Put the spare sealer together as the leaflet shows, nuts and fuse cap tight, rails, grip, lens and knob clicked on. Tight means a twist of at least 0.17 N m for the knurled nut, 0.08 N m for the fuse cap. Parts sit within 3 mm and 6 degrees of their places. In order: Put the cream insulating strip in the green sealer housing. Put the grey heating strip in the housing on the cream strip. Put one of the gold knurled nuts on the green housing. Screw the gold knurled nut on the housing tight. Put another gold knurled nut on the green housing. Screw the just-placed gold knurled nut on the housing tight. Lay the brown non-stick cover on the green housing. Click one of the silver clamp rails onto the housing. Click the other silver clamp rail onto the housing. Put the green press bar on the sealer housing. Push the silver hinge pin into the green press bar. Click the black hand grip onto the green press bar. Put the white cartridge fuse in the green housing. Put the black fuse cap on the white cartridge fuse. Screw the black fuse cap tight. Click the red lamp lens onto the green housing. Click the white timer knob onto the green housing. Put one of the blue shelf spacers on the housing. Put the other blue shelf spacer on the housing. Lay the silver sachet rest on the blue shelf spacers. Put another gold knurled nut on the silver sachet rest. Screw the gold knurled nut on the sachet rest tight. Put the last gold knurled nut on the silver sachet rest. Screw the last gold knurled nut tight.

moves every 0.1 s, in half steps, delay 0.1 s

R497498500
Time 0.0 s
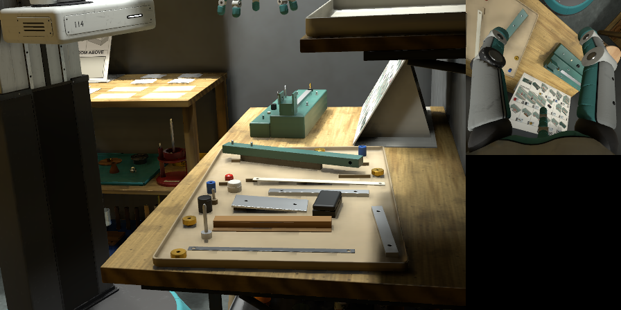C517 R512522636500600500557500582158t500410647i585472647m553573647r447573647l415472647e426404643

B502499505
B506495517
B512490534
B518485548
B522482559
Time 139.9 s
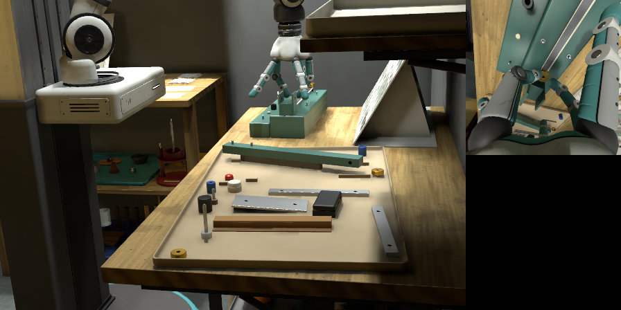C517 R532579664500600500579500439084t500484647i608465633m510512646r432595629l388464630e453455645

R497506499500398500500
R497512499500400500500
R497512499500452500500
R497506497500534500500
R497506497500588500500m501500502
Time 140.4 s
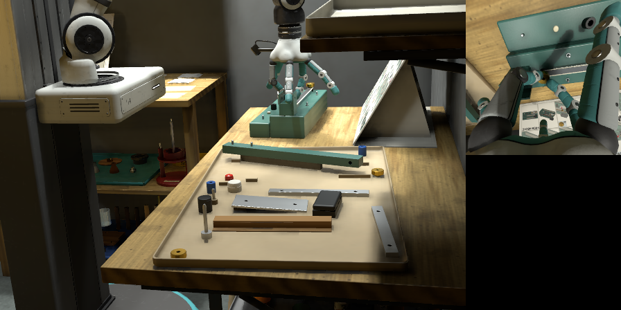C517 R532580664500600500599500511081t500486646i608464633m508511646r432595629l388464630e454455645

R497506499500604500500m501500502
R497506499500604500500m500500502
R497508497500604500500t500501501m500502502
R495508498500604500500m501504502
R495508498501604502500
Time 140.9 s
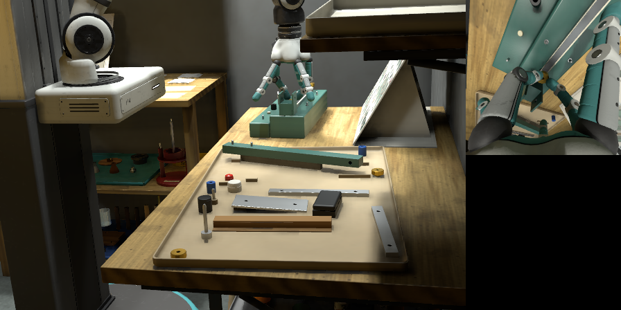C517 R532580664501600500567499426080t500486647i608464633m508510647r432595629l388464630e453455645

R497508497501604502500
R497504497500566500500
R497496497500486500500
R497490499500424500500t500498500i502499499m501501500
R497490499498402501500t500497499
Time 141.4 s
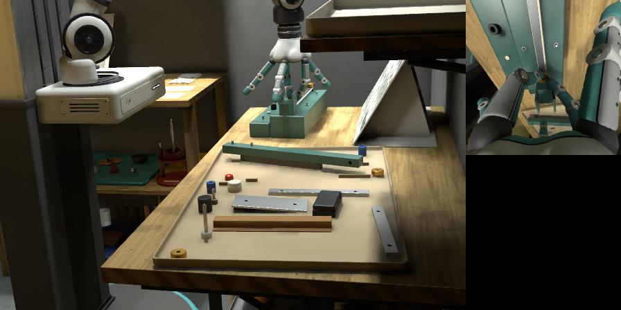C517 R532580664501600500526500404081t500487647i608464633m508512648r432595629l388464630e453455645

R497494499498398501500t500499499
R499498498500398500500
R499498498500398500500
R497502499500398500500
R497510499500398500500
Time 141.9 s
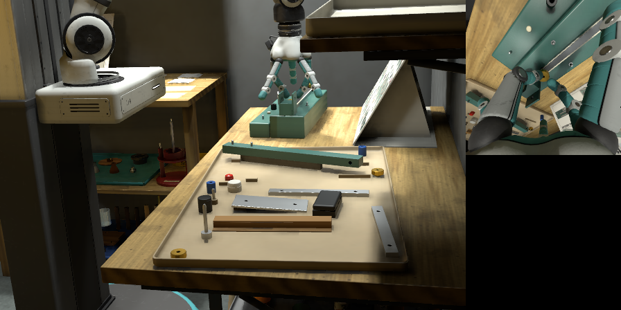C517 R532579664500600500597500475082t500485646i610464632m509512647r432595629l388464630e453455645

R497514499500424500500
R497508499500502500500m500499500
R497506497500572500500t500501501
R497506497500600500500m502499501
R495506498501604502500
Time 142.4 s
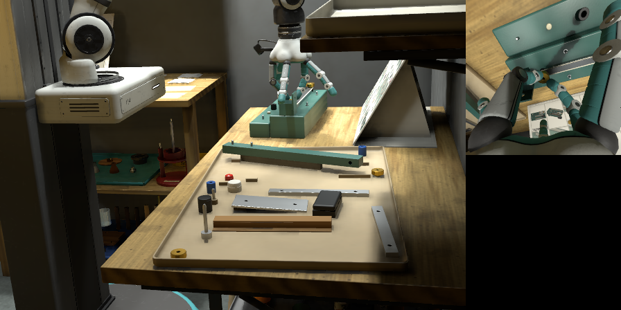C517 R532580664501600500598499482081t500486647i610464631m509511646r432595629l388464630e454455645

R497508499501604502500m501500502
R497508499500604500500m500500501
R497508499500604500500
R497508499500604500500
R497506499500590500500
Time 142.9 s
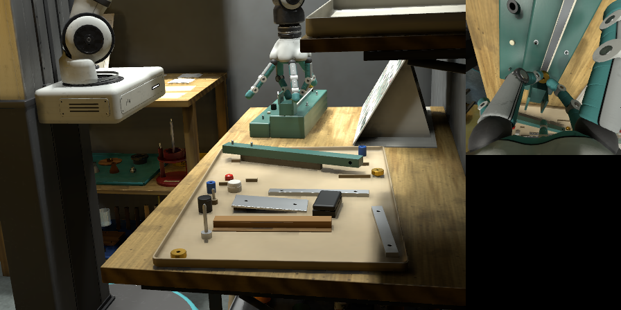C517 R532580664500600500541500409080t500486647i610464631m508511647r432595629l388464630e454455645

R497500499500520500500
R497492499500442500500
R497490499500406500500t500499499m501500499
R497492499500398500500m500500499
R497496499500398500500
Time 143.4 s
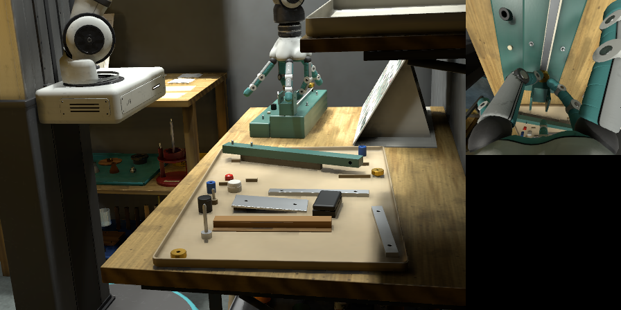C517 R532579664500600500553500415081t500486647i610464631m509511647r432595629l388464630e453455645

R497498499500398500500
R497500499500398500500
R499506498500400500500
R499514498500404500500
R497512499500468500500
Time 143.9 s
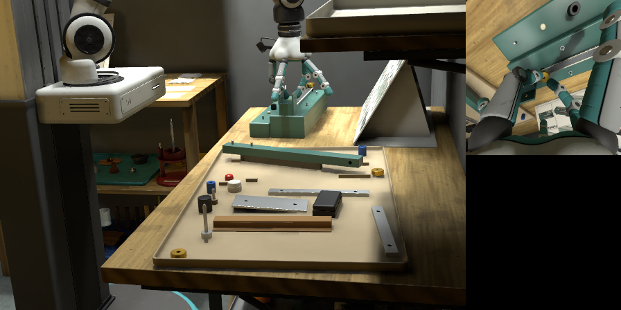C517 R532580664500600500600500505081t500486646i610464631m508511646r432595629l388464630e454455645

R495506498500550500500t500500501
R495506498500592500500m502501502
R497508499500602500500t500500502
R497508499500604500500m501501502
R497508499501606502500t500499502
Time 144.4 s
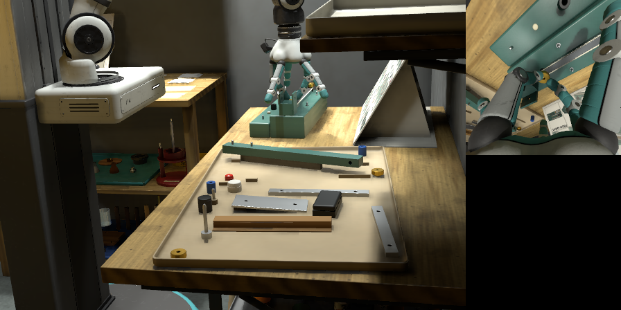C517 R532580664501600500593499462080t500486647i610464631m508511646r432595629l388464630e454455645

R497508499500606500500t500498502m501502502
R497508499500604500500
R499508498500602500500
R499504498500550500500
R499496498500468500500
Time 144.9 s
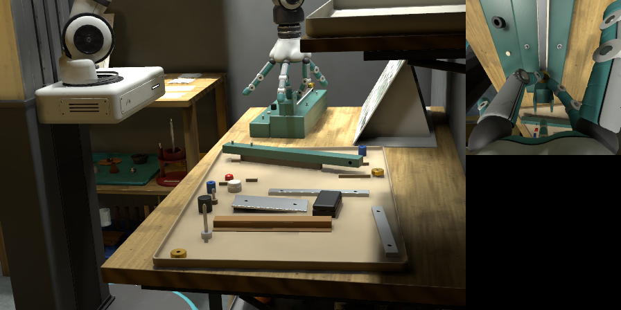C517 R532580664500600500517500401080t500487648i610464631m507511647r432595629l388464630e453455645

R499492498500416500500t500498498m502500499
R497492499500402500500t500496498
R497494499500398500500t500500498
R497496499500398500500m499500500
R497498499500400500500
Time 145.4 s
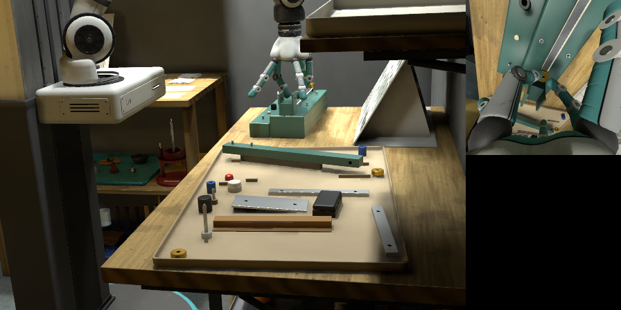C517 R532579664500600500583500444082t500484646i610464631m509511646r432595629l388464630e453455645

R497498499500430500500
R497498499500470500500
hold
hold
R497506499500458500500
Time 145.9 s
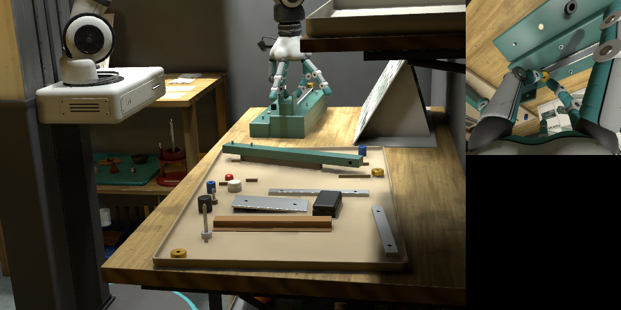C517 R532579664500600500598500482081t500485646i610464631m508512647r432595629l388464630e453455645

R497514499500416500500
R497512499500460500500
R495510498500544500500m503500502
R494510496500590500500m506501503
R494508496501602502500t500500501m507504504
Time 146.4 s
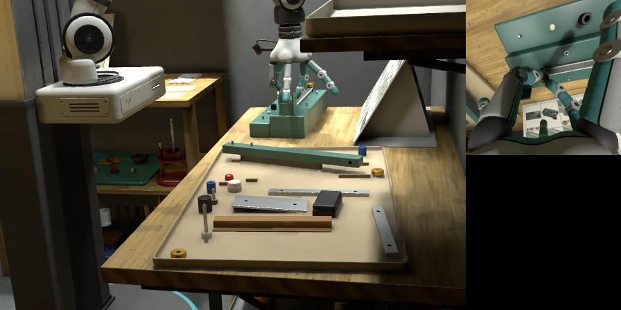C517 R533580664501600500600499501079t500486646i610464631m506510645r432595629l388464630e454455645

R493508498501604502500m507507505
R495508498499606503500t500500502m506511505
R495508498499606503500m504513505
R495508498500604500500t500499502m501516505
R497508497500604500500m499516505
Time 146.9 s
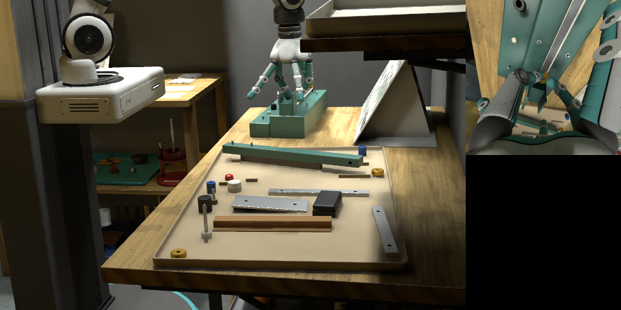C517 R532580664500600500550500413079t500487647i610464631m510509645r432595629l388464630e453455645

R497504497501558502500
R497494497501476502500t500497499m499497499
R497490497500420500500t500495499
R497492497499400498500t500494499
R497494499499398498500t500499500
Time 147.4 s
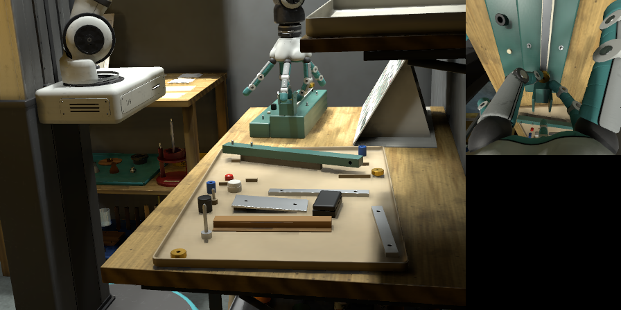C517 R532579664500600500553500415083t500485646i610464631m509514647r432595629l388464630e453455645

R497496499498398501500t500502500
R497498499498398501500m500499500
R499504498500398500500t500502500
R499512498500398500500
R497514499500432500500
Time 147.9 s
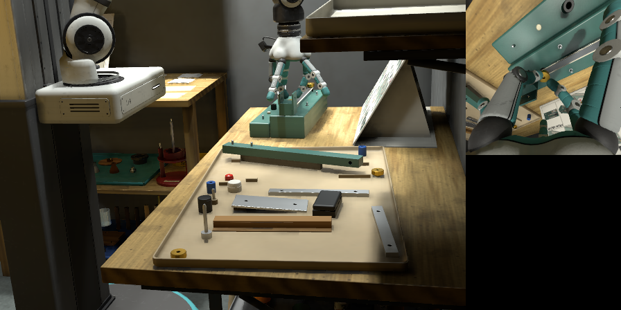C517 R532580664500600500600500497081t500486646i610464631m508512647r432595629l388464630e453455645

R496508500500510500500
R495508498501576502500m503500501
R497508497501600502500m504500502
R495508498500604500500t500500501m505500503
R495508498500604500500m505501503
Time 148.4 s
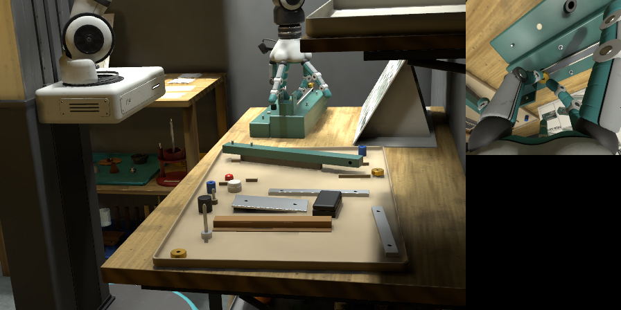C517 R532580664501600500593499462081t500486646i610464631m508511646r432595629l388464630e454455645

R496508500501604502500t500501501m505502503
R497508499501606502500
R497508499500606500500
R497506499500584500500
R497500499500510500500
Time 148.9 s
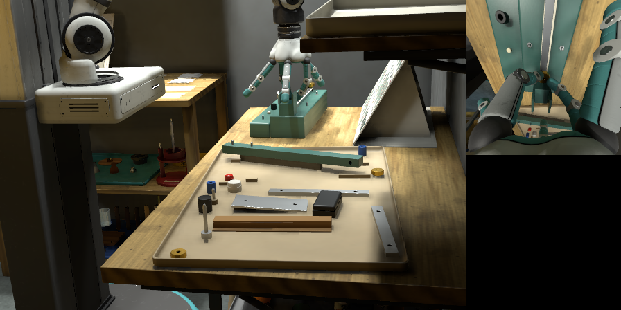C517 R532580664501600500530500405080t500487647i610464631m509510647r432595629l388464630e453455645

R499492498500438500500
R497490499500404500500t500497500m497502499
R497492499500398500500t500498499m496500498
R497496499500398500500
R497498499500398500500
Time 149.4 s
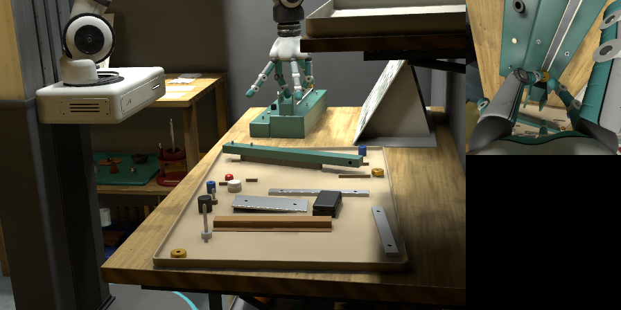C517 R532579664500600500577500436082t500485647i610464631m509512647r432595629l388464630e453455645

R497502499498398501500
R497508499498398501500t500501500
R499514498500408500500
R499510498500476500500
R497506497500556500500
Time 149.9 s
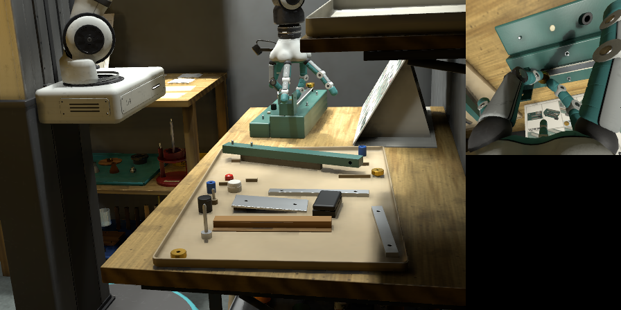C517 R532581664500600500599500515081t500486646i610464631m507511646r432595629l388464630e454455645

R497508497500596500500t500500501m501500502
R497508497500604500500m501501502
R497508499500604500500
R497508499500604500500t500500501m501503502
R497508499500604500500
